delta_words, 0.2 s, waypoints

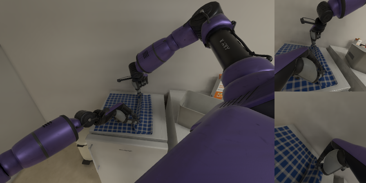R 28 649 928, 22 98 3, -1 -2 100, 0, tips 27 68 217, 29 93 218, 11 79 110, -17 75 98, -38 73 89. L -8 649 588, 79 61 -5, -7 0 -100, 0, tips 27 -76 214, 28 -101 219, 12 -79 109, -18 -75 98, -39 -73 89. Head -38 34. Camera 726, 1 57 82, 100 -1 0

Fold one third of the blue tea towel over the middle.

R right 14 up 13 away 1 cw 1t502528489i505476489m500500500r500501500l501500501 L right 16 up 13 near 1 cw 1 tipleft 2t502481492i505530488m500500500r499500500l501500500 E500499
